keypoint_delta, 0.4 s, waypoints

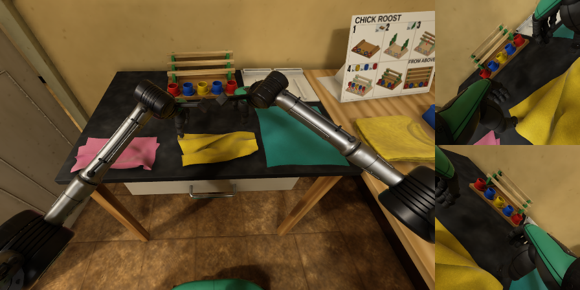R 77 419 484, -1 99 14, -22 -13 97, 52, tips 15 13 124, 21 80 125, 4 81 126, -12 81 122, -28 83 109. L -107 432 438, 0 100 4, -7 4 -100, 43, tips 15 -18 125, 21 -76 125, 4 -76 125, -12 -77 121, -28 -79 109. Base. Head -3 42. Camera 1280, 1 76 64, 100 -1 0

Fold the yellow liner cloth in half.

R500500500502501495500500504t501499500i500500500m500500500r500500500l500500500 L502511479500499493502500502t500500500i500500500m500500499r500500500l500500500 B500500500 E498499
